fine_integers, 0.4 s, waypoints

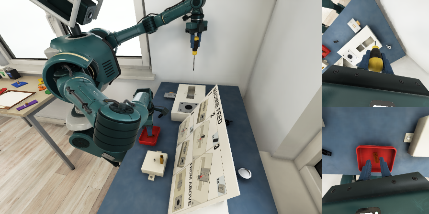R 277 -204 43, 0 0 -100, -7 -100 0, 25. L 589 161 321, 0 1 -100, 94 34 0, 29. Base. Camera 316 -705 577, 4 79 -62, 99 -10 -7
27742,-20363,4333,31389,-1136,42,2489,58949,16091,32121,-18054,-25701,-94,2893,0,0,0

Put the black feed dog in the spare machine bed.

30640,-13644,6607,30924,5733,-52,3199,58977,16131,32134,-18053,-25703,-94,0,1,1,2
